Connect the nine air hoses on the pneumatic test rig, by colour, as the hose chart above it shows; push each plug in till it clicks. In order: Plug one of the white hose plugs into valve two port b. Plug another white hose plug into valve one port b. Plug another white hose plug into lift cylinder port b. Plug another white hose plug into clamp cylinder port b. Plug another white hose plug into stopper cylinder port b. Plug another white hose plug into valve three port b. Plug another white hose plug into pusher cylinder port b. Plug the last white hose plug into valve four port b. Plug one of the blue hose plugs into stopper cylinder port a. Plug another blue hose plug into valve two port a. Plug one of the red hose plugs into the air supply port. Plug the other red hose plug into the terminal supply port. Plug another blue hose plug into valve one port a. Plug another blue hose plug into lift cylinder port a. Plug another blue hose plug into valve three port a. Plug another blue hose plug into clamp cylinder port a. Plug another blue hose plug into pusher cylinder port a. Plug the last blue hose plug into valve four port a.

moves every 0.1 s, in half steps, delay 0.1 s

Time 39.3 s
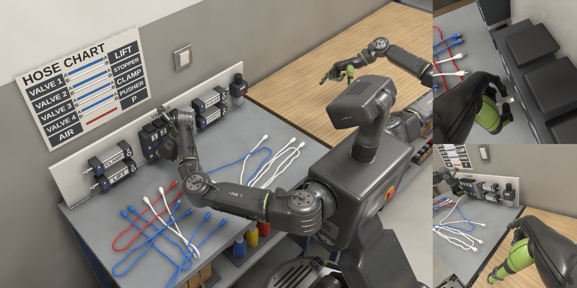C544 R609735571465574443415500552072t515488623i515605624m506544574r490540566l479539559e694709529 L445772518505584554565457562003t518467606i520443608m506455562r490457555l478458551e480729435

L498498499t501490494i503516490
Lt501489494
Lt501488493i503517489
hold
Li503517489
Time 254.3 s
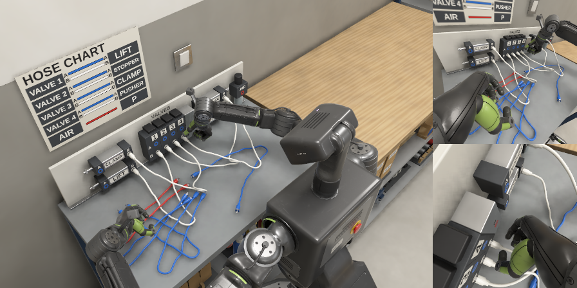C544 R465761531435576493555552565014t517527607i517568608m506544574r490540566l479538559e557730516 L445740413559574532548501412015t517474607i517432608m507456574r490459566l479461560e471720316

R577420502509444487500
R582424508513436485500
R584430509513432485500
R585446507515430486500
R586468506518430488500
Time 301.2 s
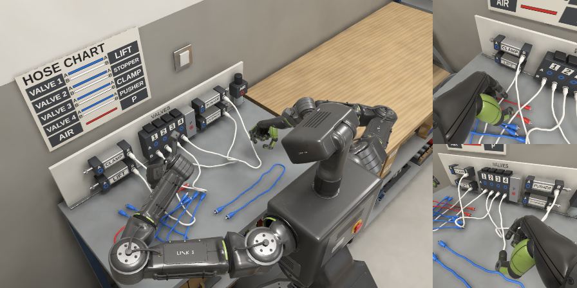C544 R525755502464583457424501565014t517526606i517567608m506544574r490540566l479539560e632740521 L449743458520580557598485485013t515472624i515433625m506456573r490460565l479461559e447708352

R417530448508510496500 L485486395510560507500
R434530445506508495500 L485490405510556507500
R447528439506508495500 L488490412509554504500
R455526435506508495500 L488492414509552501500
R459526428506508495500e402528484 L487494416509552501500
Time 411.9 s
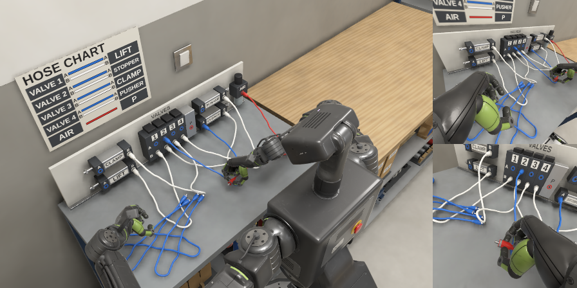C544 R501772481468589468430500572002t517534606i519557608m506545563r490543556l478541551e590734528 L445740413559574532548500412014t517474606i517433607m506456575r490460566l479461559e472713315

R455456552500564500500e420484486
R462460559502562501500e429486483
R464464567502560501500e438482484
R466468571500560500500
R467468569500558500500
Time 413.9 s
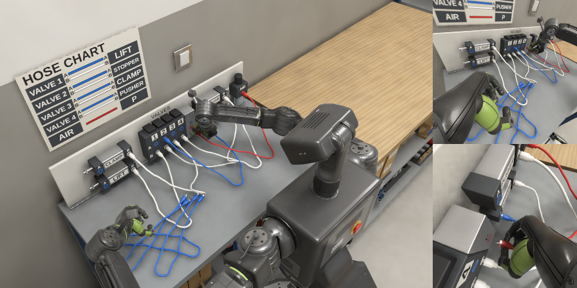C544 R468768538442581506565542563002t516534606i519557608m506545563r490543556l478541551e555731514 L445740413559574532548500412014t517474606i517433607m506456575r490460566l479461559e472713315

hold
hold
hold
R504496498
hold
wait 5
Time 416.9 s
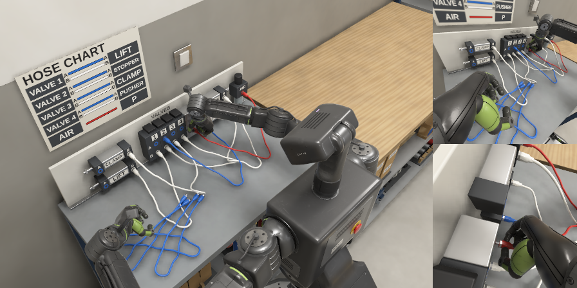C544 R466767541447585506574542552002t515534606i519557608m506545563r490543556l478541551e546726507 L444740413559574532548500412014t517474606i517433607m506456575r490460566l479461559e472713315

R501490503
R501490503
R501494503t506518489
hold
R501494503
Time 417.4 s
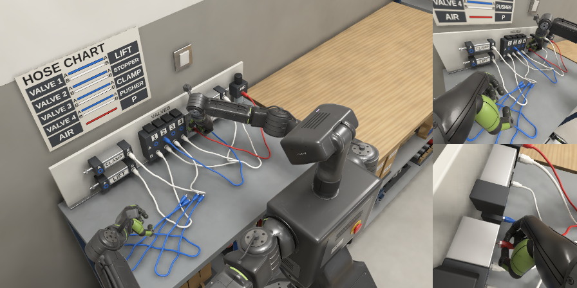C544 R466767542447585506574542552002t515534606i519557608m506545563r490543556l478541551e546725507 L445740413559574532548500412014t517474606i517433607m506456575r490460566l479461559e472713315

hold
hold
hold
R498494506
R493494507
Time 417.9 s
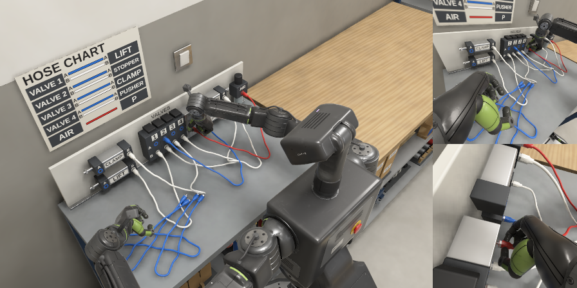C544 R466767542447585506574543552002t516534606i519557608m506545563r490543556l478541551e545725506 L445740413559574532548500412014t517474606i517433607m506456575r490460566l479461559e472713315

R492490509
R490490510
R487490513
R485488514e480472479
R488490514t505517491i504481489e484472484
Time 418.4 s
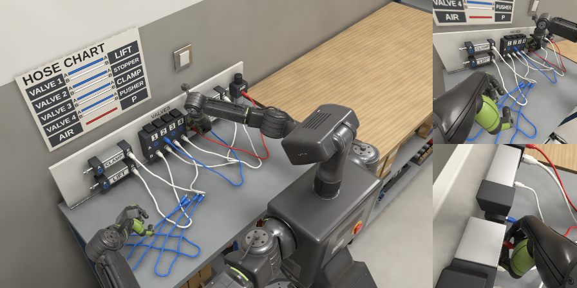C544 R464767543448585506574542552001t514535605i518558608m506545563r490543556l478541551e542722503 L445740413559574532548500412014t517474606i517433607m506456575r490460566l479461559e472713315

R489492512
hold
R492494509
hold
R492494509502498501500
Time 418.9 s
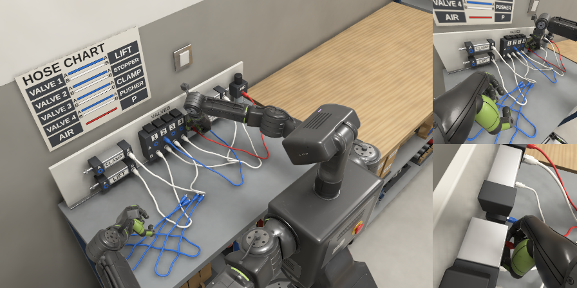C544 R464767543447585506574542552001t513536605i518559608m506545563r490543556l478541551e542721503 L445739412559574532548500412014t517474606i517433607m506456575r490460566l479461559e472713315

hold
R497494505507500505500
R503496499510504507500
R506496499510504507500
R507498497510504507500
hold
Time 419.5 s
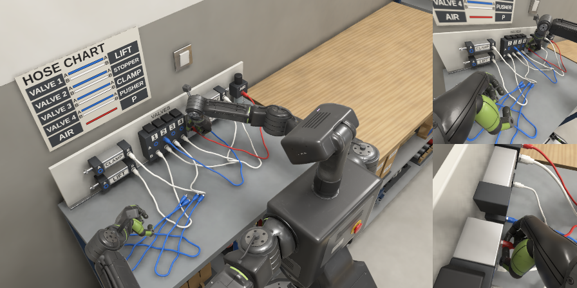C544 R464767543444582513574542553001t514535606i518558608m506545563r490543556l478541551e547724508 L444740413559574532548500412014t517474606i517433607m506456575r490460566l479461559e472713315

hold
Rt505516491i504483489
Rt505515492i504483490l500501500
Rt504512493i503486492
Rt504508496i502491494m500499502r499499502l500499501 L502500497499494502500
R503496499t503499499i500502498m500498507r500499504l501498505 L499504494498484503500
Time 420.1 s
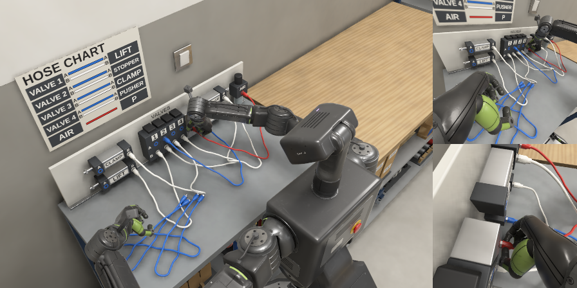C544 R464767543443581515574542553002t515534606i518558609m506545563r490543556l478542550e547725509 L444740413558574532549500413014t517474606i517433607m506456575r490460566l479461559e472712315

Rt502494501i499509499m500499507r500496507l501497506 L493512488494466508500
Rt502493499i499510499m500498508r500498508 L488518482490448510500
R507492497t501492501i499509500l500499503 L485522480487440513500
R509490497t501496500i500503500m500499503r500501504l500500502 L484522481485438511500
R513484495m500501502r500500502 L482522488486440510500
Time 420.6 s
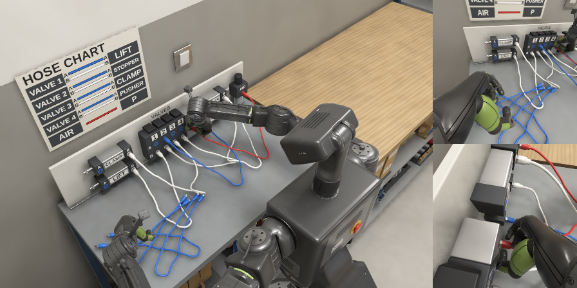C544 R465766543443581515574542553014t517526606i517569608m506542573r490540565l478539557e548724509 L440745409535582545580499440014t517474606i517433607m506456575r490460566l479461559e484704308

R520476489t500501500l501500502 L479522495485444507500e501468506
R526468486502498501500i500499500 L477524499485444504500e475504515
R539454483503490499500 L467528502482436505500e446536526
R555440484504482501500l500500501 L459530503479426505500e418554546
R572436487507468500500 L463530494481422504500
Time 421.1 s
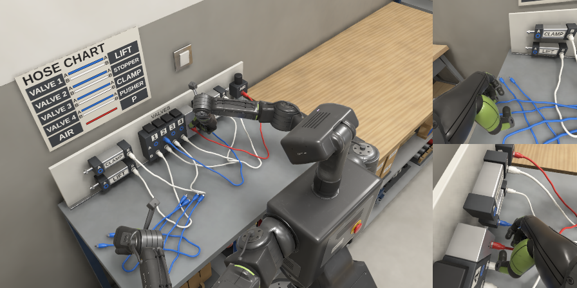C544 R472757539442581514571541557014t517526606i517568608m506543574r490540566l479539559e558722517 L431753408505590543600498493014t517474606i517433607m506456575r490460566l479461559e474706314

R587444489511456498500 L476534481479424498500
R599450493514446497500e619484553 L492536466477422494500
R605460495513442499500 L503538456478422493500
R608470494514440500500 L501536460482430490500
R609478493516438501500 L495534468484438489500
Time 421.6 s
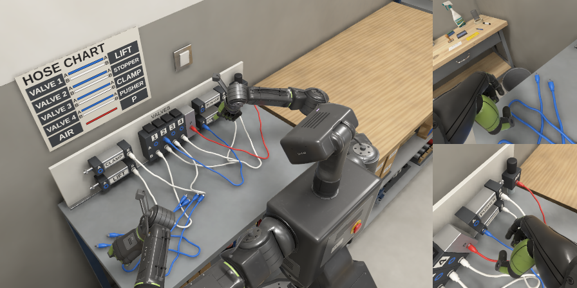C544 R497744537440580496538532587014t517527606i517568608m506543574r490540566l479539560e591720530 L426763400485596522580499560014t517474606i517433607m506456575r490460566l479461559e458721330

R609488493514438505500 L494526481487456491500e472518544
R614498493513436506500 L495516489490474493500e481496531
R615502492513436509500 L499504494495486497500e490490515
R611502491512438511500 L502500497
R607500493510438510500
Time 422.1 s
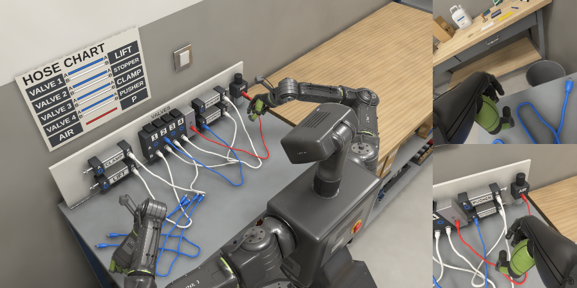C544 R527743534445579473481519596014t517527606i517568608m506543574r490540566l479539560e637721523 L425768396486598511559500581014t517474606i517433607m506456575r490460566l479461559e454722336

R603496495509440511500
R596492498507444515500
R592490497505446513500
R587490497505450513500
R584490497503452514500
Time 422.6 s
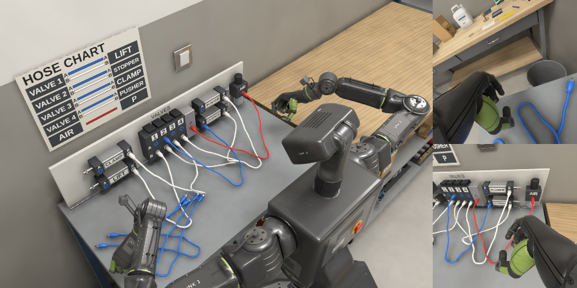C544 R554741531457576452433507574014t517527606i517568608m506543574r490540566l479539560e662713504 L425768395486598510559500581014t517474606i517433607m506456575r490460566l479461559e454722336

R572492498502458511500
R547494498502470508500
R524496500499484504500
R510498500499492502500
hold
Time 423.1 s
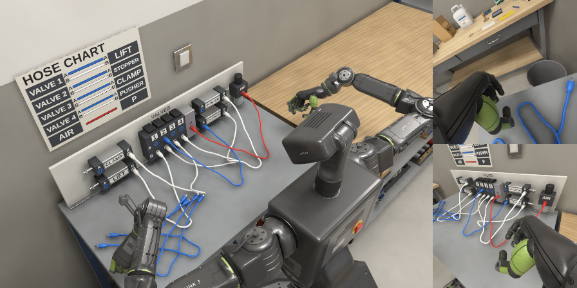C544 R568740531465574443415500553014t517527606i517568608m506543574r490540566l479539560e665712500 L425768395486598510559500581014t517474606i517433607m506456575r490460566l479461559e454722336

hold
hold
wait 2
R497500501 L498500499
hold
hold
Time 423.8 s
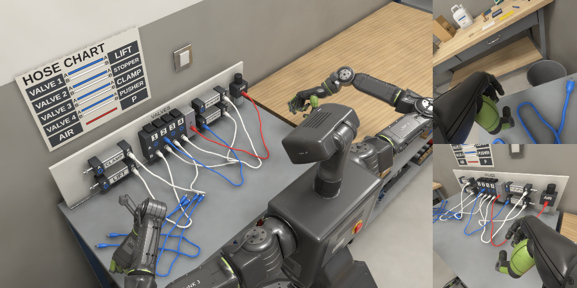C544 R568740531465574442414500552014t517527606i517568608m506543574r490540566l479539560e665712500 L425768395486598510559500581014t517474606i517433607m506456575r490460566l479461559e454722336

hold
L496510499500502500500
L492522502498502499500t500497499i500503499m500500498r500500499l500500499
L487536505496502495500t500496500i500504500m500500499r500500501l500500501
L483546510496504495500t500499500i500502500r499500500l501500500
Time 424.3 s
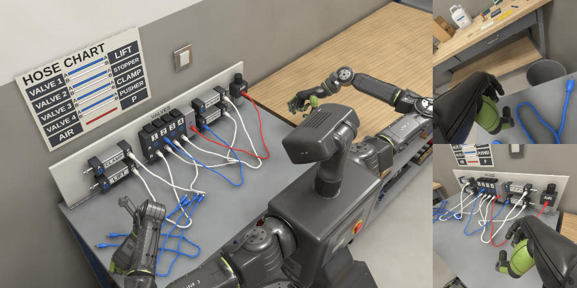C544 R568740531465574443414500552014t517527606i517568608m506543574r490540566l479539560e665712500 L423772396487599509560500580012t517472605i517434607m506456574r490460565l479461559e454723337

L482550509496504495500t501498501i500502501m500500501r500500501l500500501
L484548509496504495500t501500500i500501500r500500499
L491540506t500499500i500501500r501500500
L496530502i500503499m500500499r500500499l500500499
L500522500500500500500t500501500i500501500m500500501r500500501l501500500
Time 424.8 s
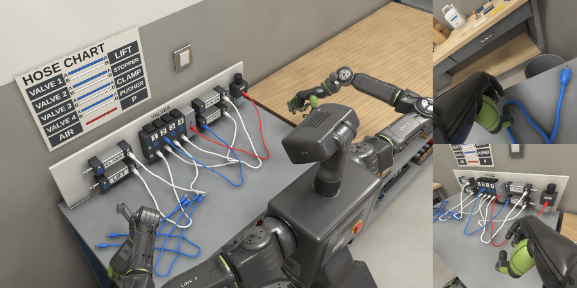C544 R568740531465574442414500552014t517527606i517568608m506543574r490540566l479539560e665712500 L420785398491599507562500578009t517470606i518436608m506457574r490460566l479461560e452727341

L500514500t500500501m500500501
L500506500m500500501
Lt500499500
Lt500495501i500504501
Lr500500499
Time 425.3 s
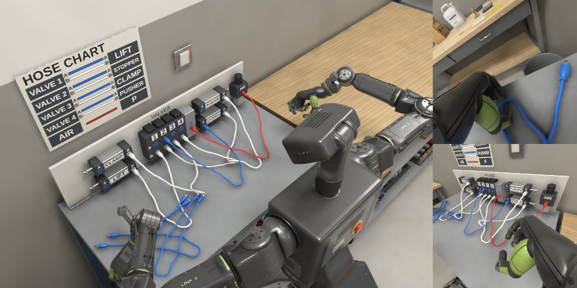C544 R568740531465574442414500552014t517527606i517568608m506543574r490540566l479539560e665712500 L420787398491599507562500578008t517469606i518437607m506457575r490460567l479461560e452728341

Li500505501
Li500505500
Lt500499500i500505500
Lt500498500i500505500
Lt500503500i500505500
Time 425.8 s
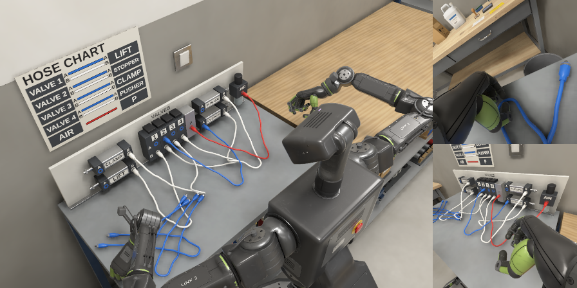C544 R568740531465574442414500552014t517527606i517568608m506543574r490540566l479539560e665712500 L420787398491599507562500578000t517464606i519444608m506457575r490460566l479461560e452728341

hold
Li500505500
hold
Li501504500
L503502499t500499500i500501500
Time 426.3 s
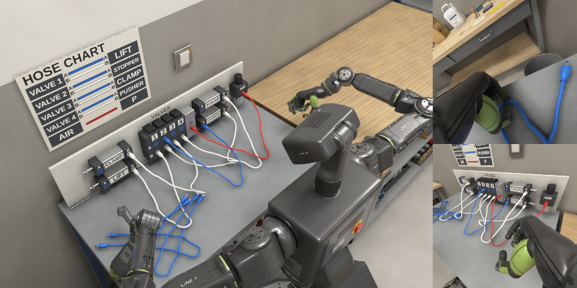C544 R568740531465574443414500552014t517527606i517568608m506543574r490540566l479539560e665712500 L419787398491599507562500578000t518467606i519449608m506457575r490460566l479461560e452728341

L501498498t500496499i500502498m500500498r500500499l500500499
L500492500t500495499i500503498m500500497r500500497l500500497
R500498500 L498486496m500500497
L496476492t500496498i501505497m500500497r500500497
L495472487i501505497m500500497r500500497l500500498
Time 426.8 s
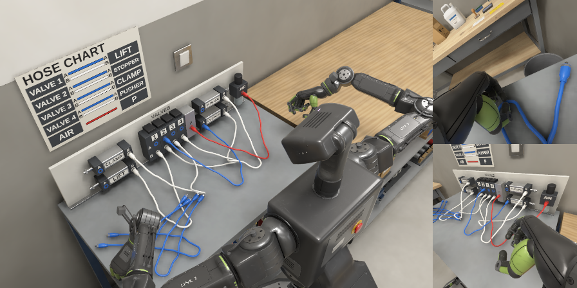C544 R568740531465574442414500552014t517527606i517568608m506543574r490540566l479539560e665712500 L419785397491599507562500578000t518466606i519449608m506457572r490460563l479461557e452727340

L493476488t500498499i501504498m500500497l500500498
L494484491m500500497r500499498l500499498
L497492493
L499496497
Lt500497499
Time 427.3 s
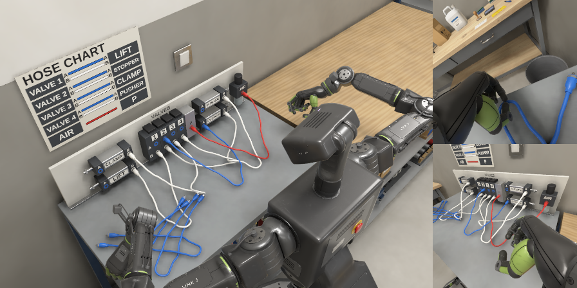C544 R568740531465574442414500552014t517527606i517568608m506543574r490540566l479539560e665712500 L418780395491599507562500578000t518466607i520449608m507456568r491459560l479460555e453725338

hold
Lm500500501
hold
L499496497
L496490495500502500500
L492478490
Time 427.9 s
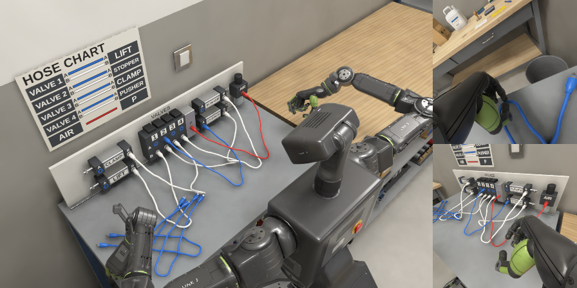C544 R568740531465574442414500552014t517527606i517568608m506543574r490540566l479539560e665712500 L418780395491599507562500578000t518466607i520449608m507457568r491459560l479460554e453725338

L489466485500504500500
L486452481500506500500
L485440480500508500500
L485430483501510498500
L487424487501512498500
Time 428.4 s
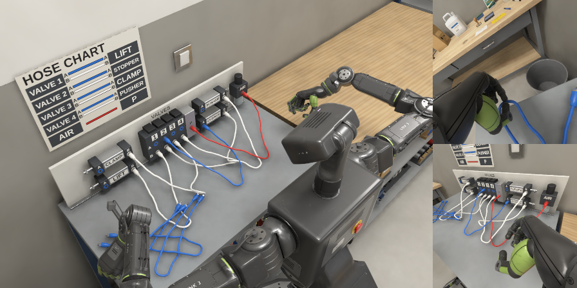C544 R568740531465574442414500552014t517527606i517568608m506543574r490540566l479539560e665712500 L414768391492599507567500575000t518466607i520449608m507457568r491459560l479460554e456721333

L491420492500512500500
L494418498499514502500
L498422503498516499500
Re498500499 L500426507498518499500e498482503
Re498500499 L502434508500518500500e499474502
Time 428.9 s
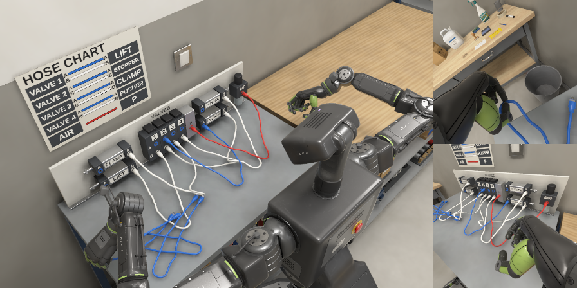C544 R568740531465574443414500552014t517527606i517568608m506543574r490540566l479539560e665712500 L413746390494600508576500565000t518466607i520449608m507457568r491459560l479460554e456717332

Re498500499 L505442511502518501500e499474502
L508446513500518500500
L511438520500522500500
L512430528500526500500e495468514
L517426531500530500500e498456513
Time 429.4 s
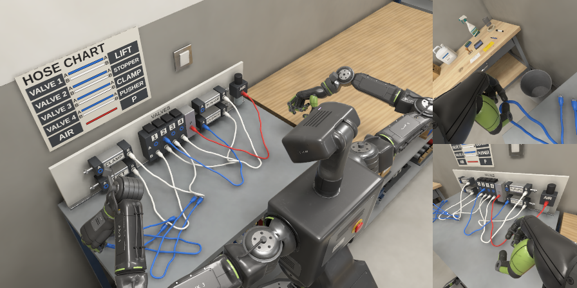C544 R568740531465574443414500552014t517527606i517568608m506543574r490540566l479539560e665712500 L415730394495599509587500549000t518466607i520449608m507457568r491459560l479460554e455710334

L521426534500532500500e497460515
L521428536502534501500
L523432540502536501500t500496498m500500499
L527436543500538500500i500505497r499499499
L527438545500540500500t500497499i500504498
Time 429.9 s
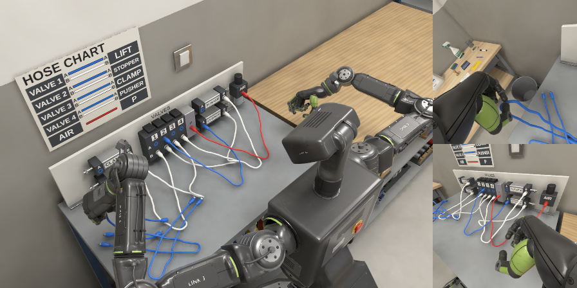C544 R568740531465574443414500552014t517527606i517568608m506543574r490540566l479539560e665713500 L421711405498599510598500519000t518466607i519449608m507457568r491459560l479460554e454701340

L530438548501544498500
L533440544501546498500t500496498i501504497
L532442541502546501500i501505497e501470520
L527448538502546501500m500499499l500500499e502472518
L523458530500540500500i501504497m500499500
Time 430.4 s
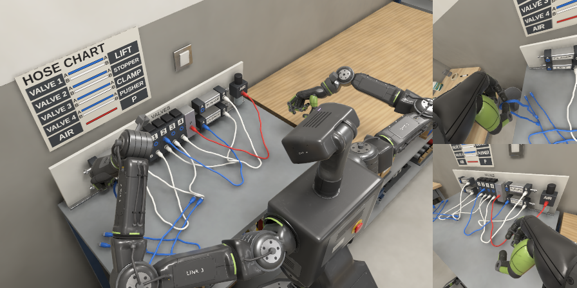C544 R568740531465574442414500552014t517527606i517568608m506543574r490540566l479539560e665713500 L429695417502599510597500476000t518466607i519449608m507457567r490458560l479460554e453693347

L517466524501532498500l501500500
L511478515501520498500m500500501r500500501l501500501
L507488507500512500500
L503496502
hold
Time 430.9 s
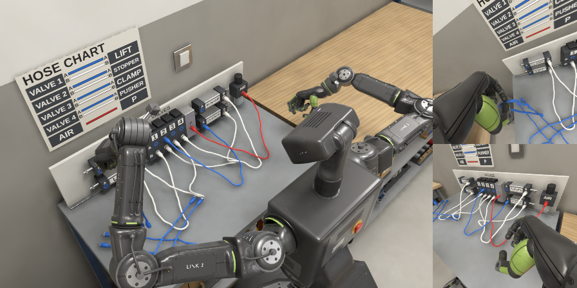C544 R568740531465574442414500552014t517527606i517568608m506543574r490540566l479539560e665713500 L433688423505600509589499455000t518466607i519449608m507456567r490458560l479460555e453690350

hold
L499498497
hold
L499498497
L499498497
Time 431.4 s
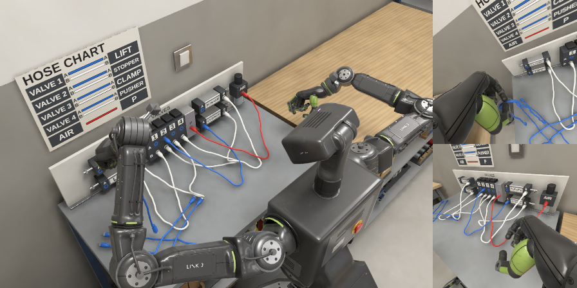C544 R568740531465574442414500552014t517527606i517568608m506543574r490540566l479539560e665713500 L433689423505599509590499455000t518466607i519449608m507456568r490458560l479460555e453690350

L499498497
hold
hold
hold
hold
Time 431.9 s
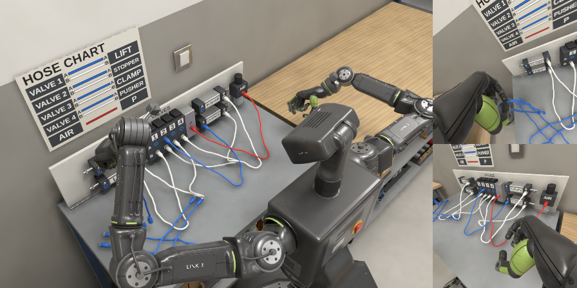C544 R568740531465574442414500552014t517527606i517568608m506543574r490540566l479539560e665713500 L432688422505599509590499455000t518466607i519449608m507456568r490458560l479460555e453690350

hold
hold
hold
hold
hold
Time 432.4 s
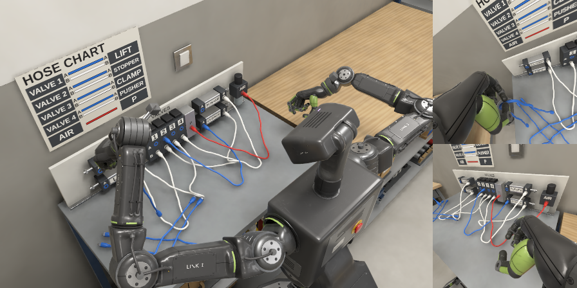C544 R568740531465574442414500552014t517527606i517568608m506543574r490540566l479539560e665713500 L432688422505599509590499456000t518466607i519449608m507456568r490458560l479460555e453690350

hold
hold
hold
hold
hold
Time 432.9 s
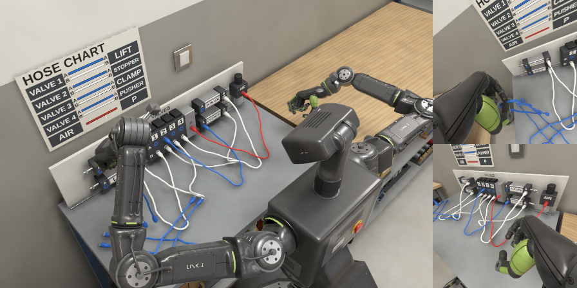C544 R568740531465574442414500552014t517527606i517568608m506543574r490540566l479539560e665713500 L432688422505599509590499456000t518466607i519449608m507456568r490458560l479460555e453690350

hold
hold
hold
hold
hold
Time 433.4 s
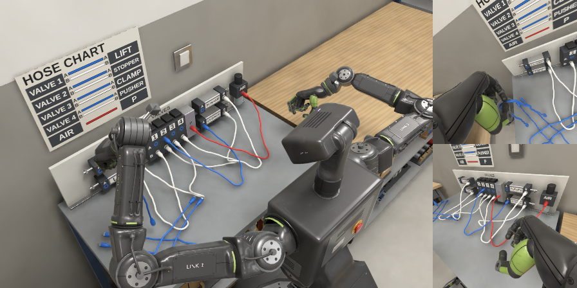C544 R568740531465574442414500552014t517527606i517568608m506543574r490540566l479539560e665713500 L432688422505599509590499456000t518466607i519449608m507456568r490458560l479460555e453690350

hold
hold
hold
hold
hold
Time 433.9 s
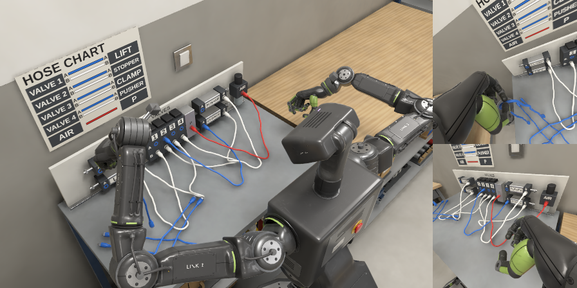C544 R568740531465574442414500552014t517527606i517568608m506543574r490540566l479539560e665713500 L432688422505599509590499456000t518466607i519449608m507456568r490458560l479460555e453690350

hold
hold
hold
hold
hold
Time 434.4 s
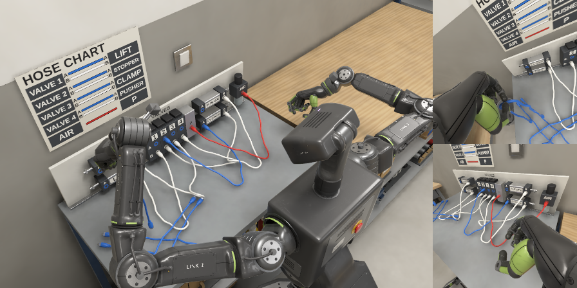C544 R568740531465574442414500552014t517527606i517568608m506543574r490540566l479539560e665713500 L432688422505599509590499456000t518466607i519449608m507456568r490458560l479460555e453690350

hold
hold
hold
hold
hold
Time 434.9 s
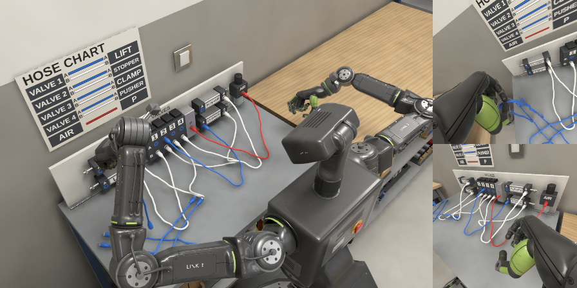C544 R568740531465574442414500552014t517527606i517568608m506543574r490540566l479539560e665713500 L432688422505599509590499456000t518466607i519449608m507456568r490458560l479460555e453690350

hold
hold
hold
hold
hold
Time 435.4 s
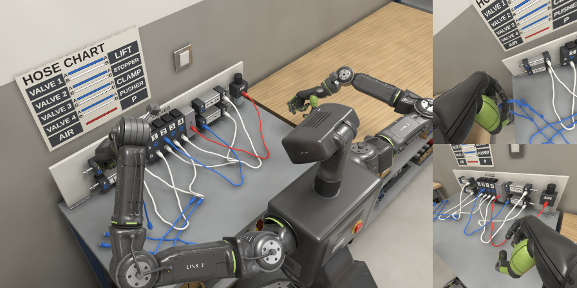C544 R568740531465574442414500552014t517527606i517568608m506543574r490540566l479539560e665713500 L432688422505599509590499456000t518466607i519449608m507456568r490458560l479460555e453690350

hold
hold
L504498498502504501500
L508498498502508501500
L520500499500518500500
L530500502500528500500
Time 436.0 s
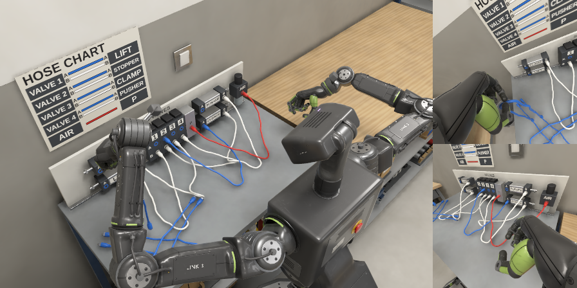C544 R568740531465574442414500552014t517527606i517568608m506543574r490540566l479539560e665713500 L434689422505599509587500451000t518466607i519449608m507456568r490458560l479460555e453691349

L542502502499540502500
L555504501498552503500
L564504502499562502500
L573506504499570502500e502510487
L578506507499574502500e500508493
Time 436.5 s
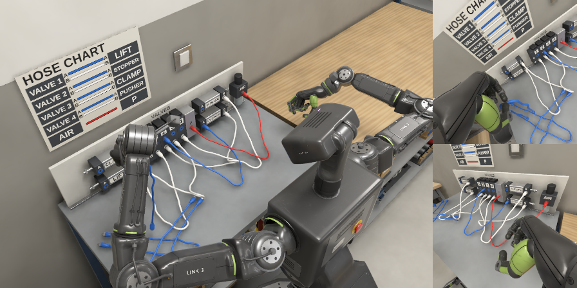C544 R568740531465574442414500552014t517527606i517568608m506543574r490540566l479539560e665713500 L448690423506600505556500417000t518465607i519449608m507456568r490458560l479460555e453694346

L579506513499572502500i501505497r500500499e497504505
L580510518499572502500t500495498m500500499l500500499e493504514
L580512525500572500500m500500498r500500498e490500525
L581514531500570500500r500499498l500499498e488496535
L580516535500568500500m500500498e487492547
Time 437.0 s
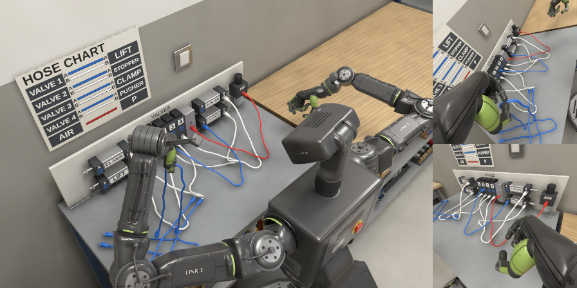C544 R568740531465574442414500552014t517527606i517568608m506543574r490540566l479539560e665713500 L470693429505600500491500400000t518465607i520449608m507456566r490458559l478460554e451694351

L579520540501562498500
L577522543499556497500r500500499
L570524546498544499500
L567528551500534500500t500496498
L561530552501520498500m500500501e498490559
